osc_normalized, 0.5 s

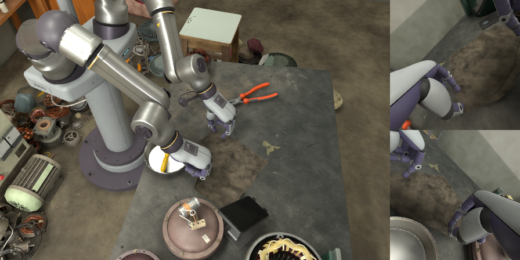R 681 -330 50, 4 -9 -100, 96 29 1, 0, tips 17 43 136, 23 58 137, 6 33 83, -11 29 75. L 670 -133 20, -2 0 -100, -100 5 2, 7, tips 16 -31 137, 24 -71 138, 6 -37 99, -11 -30 88. Camera 876 -725 833, -28 54 -79, 90 44 -1

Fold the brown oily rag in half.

[0.000, 0.000, 0.000, 0.000, 0.000, 0.000, 1.00, 0.000, 0.000, 0.000, 0.000, 0.000, 0.000, 0.000, 0.000, 0.000, 0.000, 0.000, 0.000, 0.001, -0.001, -0.037, 0.000, 0.000, 0.000, 0.88, 0.000, 0.000, 0.000, 0.000, 0.000, 0.000, 0.000, 0.000, 0.000, 0.000, 0.000, 0.000]
